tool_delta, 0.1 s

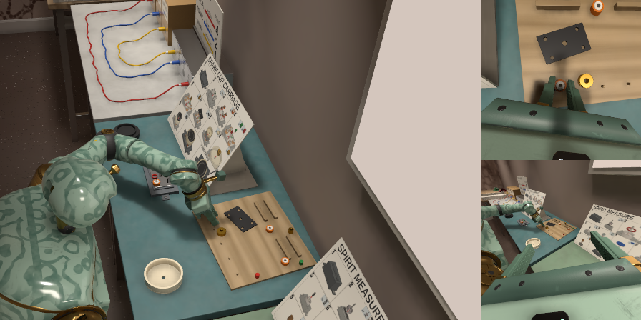R -54 1021 658, 40 22 89, 91 -24 -35, 110. L 31 1320 1268, 45 89 5, 12 0 -99, 23. Base. Camera 1347, 5 65 76, 100 -8 0

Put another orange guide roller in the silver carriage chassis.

R500500500 L506500490500500500478 B500500500
